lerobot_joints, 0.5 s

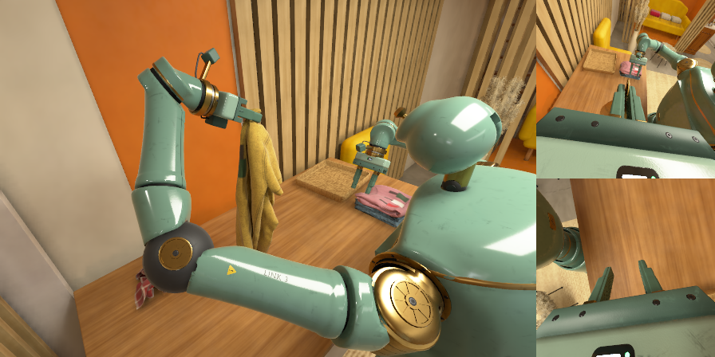R joints 65 68 -36 126 -107 108 -69, 407 -230 978, 0 49 -87, 100 0 0, 45. L joints 129 46 -72 76 -64 101 -69, 499 154 1315, 0 -88 -47, -100 0 0, 6. Torso joints 230. Base. Camera 37 504 1477, 67 -55 -50, -66 -75 -6
{"right_j1.pos": 65.3, "right_j2.pos": 67.7, "right_j3.pos": -36.2, "right_j4.pos": 126.3, "right_j5.pos": -107.1, "right_j6.pos": 107.6, "right_j7.pos": -69.1, "right_grip.pos": 41, "left_j1.pos": 128.9, "left_j2.pos": 46.1, "left_j3.pos": -71.7, "left_j4.pos": 76.1, "left_j5.pos": -64.4, "left_j6.pos": 100.8, "left_j7.pos": -69.2, "left_grip.pos": 5, "t1.pos": 229.8, "forward.pos": 0.0, "left.pos": 0.0, "turn_left.pos": 0.0}

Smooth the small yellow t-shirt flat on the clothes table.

{"right_j1.pos": 65.2, "right_j2.pos": 57.9, "right_j3.pos": -30.2, "right_j4.pos": 118.4, "right_j5.pos": -97.9, "right_j6.pos": 101.3, "right_j7.pos": -66.0, "right_grip.pos": 51, "left_j1.pos": 126.6, "left_j2.pos": 46.8, "left_j3.pos": -71.2, "left_j4.pos": 79.8, "left_j5.pos": -63.7, "left_j6.pos": 96.8, "left_j7.pos": -67.2, "left_grip.pos": 3, "t1.pos": 229.8, "forward.pos": 0.0, "left.pos": -0.1, "turn_left.pos": 0.0}
